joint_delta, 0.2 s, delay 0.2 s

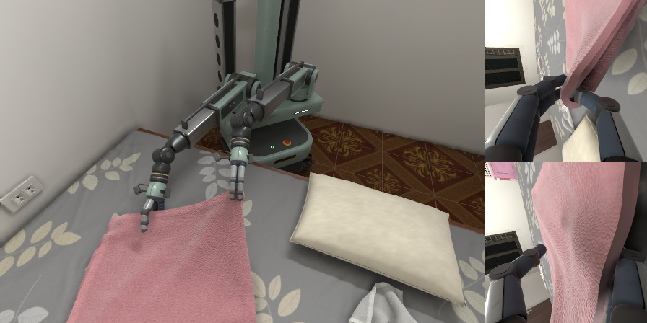R joints 52 91 161 34 -36 140, 596 -733 49, 77 -43 -48, -42 24 -88, 61, tips 0 -39 146, 12 40 147, -12 38 147. L joints -51 101 271 -32 -44 36, 672 -457 178, 80 -40 -44, -39 20 -90, 0, tips 0 10 146, 12 -6 147, -12 -7 147. Torso joints 83. Camera 1067 -612 775, -63 28 -73, 39 92 1

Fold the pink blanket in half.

R563492544580471403493t500503501i500495500m500497500 L500500500500500499500t500470482i500523487m500524486
